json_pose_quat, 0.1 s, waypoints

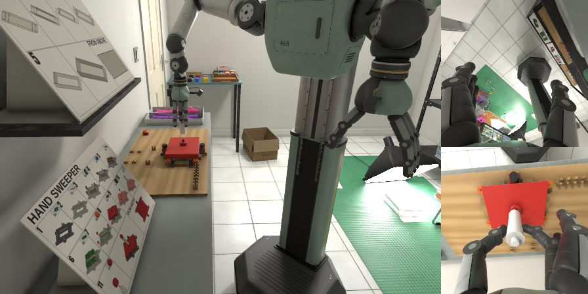R 264 -469 990, 1 1 -100, 69 72 1, 22, tips 0 -20 144, 23 78 145, 0 20 146, -23 80 145. L 455 359 1158, 0 0 -100, 0 -100 0, 126, tips 0 76 145, 23 -74 147, 0 -74 147, -23 -74 147. Base. Camera 1032 502 1400, -66 -63 -41, -69 72 0
{"right": {"position": [0.264, -0.469, 0.990], "rotation": [0.001, 0.373, 0.928, 0.006], "gripper": 0.022, "thumb": [0.000, -0.020, 0.144], "index": [0.023, 0.078, 0.145], "middle": [0.000, 0.020, 0.146], "ring": [-0.023, 0.080, 0.145]}, "left": {"position": [0.455, 0.359, 1.158], "rotation": [0.000, 1.000, 0.000, -0.001], "gripper": 0.126, "thumb": [0.000, 0.076, 0.145], "index": [0.023, -0.074, 0.147], "middle": [0.000, -0.074, 0.147], "ring": [-0.023, -0.074, 0.147]}, "base": [0.000, 0.000, 0.000]}

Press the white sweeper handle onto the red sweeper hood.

{"right": {"position": [0.269, -0.462, 0.968], "rotation": [0.000, 0.373, 0.928, 0.000], "gripper": 0.007, "thumb": [0.000, -0.004, 0.139], "middle": [0.000, -0.002, 0.137]}, "left": {"position": [0.455, 0.359, 1.159]}, "base": [0.000, 0.000, 0.001]}
